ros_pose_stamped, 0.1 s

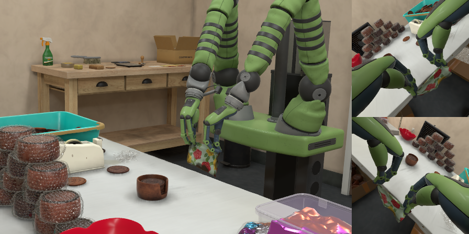R 523 67 90, -9 4 -99, 95 30 -7, 0, tips 14 29 146, 24 42 144, 7 43 144. L 522 184 90, -9 -5 -99, -95 29 7, 0, tips 14 -30 146, 23 -40 143, 6 -41 144. Camera 1652 1312 502, -63 -75 -19, -77 64 3
right_pose: {position: {x: 0.5234, y: 0.0670, z: 0.0904}, orientation: {x: -0.593, y: -0.803, z: 0.009, w: 0.049}}
right_gripper: {position: 0.0000}
right_thumb: {thumb_x: 0.0144, thumb_y: 0.0294, thumb_z: 0.1463}
right_index: {index_x: 0.0239, index_y: 0.0415, index_z: 0.1439}
right_middle: {middle_x: 0.0067, middle_y: 0.0426, middle_z: 0.1436}
left_pose: {position: {x: 0.5218, y: 0.1844, z: 0.0898}, orientation: {x: 0.596, y: -0.801, z: -0.008, w: 0.050}}
left_gripper: {position: 0.0000}
left_thumb: {thumb_x: 0.0142, thumb_y: -0.0297, thumb_z: 0.1462}
left_index: {index_x: 0.0233, index_y: -0.0398, index_z: 0.1434}
left_middle: {middle_x: 0.0058, middle_y: -0.0413, middle_z: 0.1437}

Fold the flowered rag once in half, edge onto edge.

right_pose: {position: {x: 0.5235, y: 0.0669, z: 0.0903}, orientation: {x: -0.593, y: -0.803, z: 0.009, w: 0.049}}
right_thumb: {thumb_x: 0.0155, thumb_y: 0.0456, thumb_z: 0.1453}
right_index: {index_x: 0.0207, index_y: 0.0334, index_z: 0.1396}
right_middle: {middle_x: 0.0061, middle_y: 0.0376, middle_z: 0.1408}
left_pose: {position: {x: 0.5219, y: 0.1844, z: 0.0896}, orientation: {x: 0.596, y: -0.801, z: -0.008, w: 0.050}}
left_thumb: {thumb_x: 0.0157, thumb_y: -0.0451, thumb_z: 0.1453}
left_index: {index_x: 0.0203, index_y: -0.0323, index_z: 0.1394}
left_middle: {middle_x: 0.0053, middle_y: -0.0364, middle_z: 0.1415}
